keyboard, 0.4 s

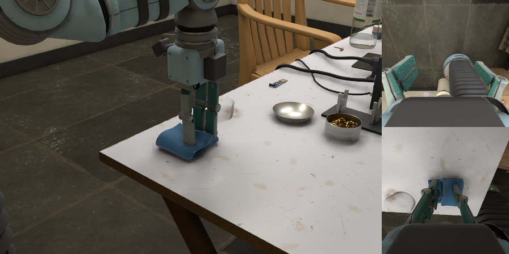R 12 354 691, 2 100 1, -64 2 -77, 30. L -354 146 1205, 0 100 0, 74 0 -67, 120. Camera 395, 0 45 89, 100 0 0

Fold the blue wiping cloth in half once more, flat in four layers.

R> a1 r25 s1 i2 l1
